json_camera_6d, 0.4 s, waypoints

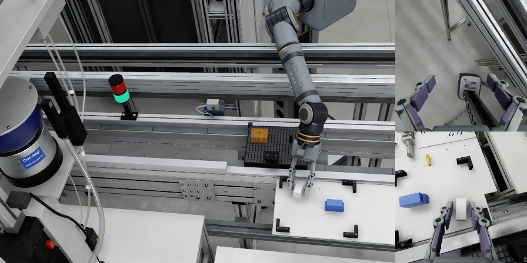R 307 165 1448, -11 95 29, -89 -22 39, 36. L 956 -577 1740, 27 84 47, -74 50 -46, 106. Camera 1261, -15 -65 -75
{"right": {"position": [0.307, 0.165, 1.448], "rotation": [-0.432, 0.221, -0.874, -0.895, -0.225, 0.386], "gripper": 0.036}, "left": {"position": [0.956, -0.577, 1.740], "rotation": [0.621, 0.223, -0.752, -0.736, 0.495, -0.461], "gripper": 0.106}}

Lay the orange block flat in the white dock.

{"right": {"position": [0.298, 0.133, 1.434], "rotation": [-0.474, 0.197, -0.859, -0.865, -0.284, 0.412], "gripper": 0.039}, "left": {"position": [0.956, -0.577, 1.739], "rotation": [0.620, 0.222, -0.752, -0.736, 0.495, -0.461], "gripper": 0.106}}
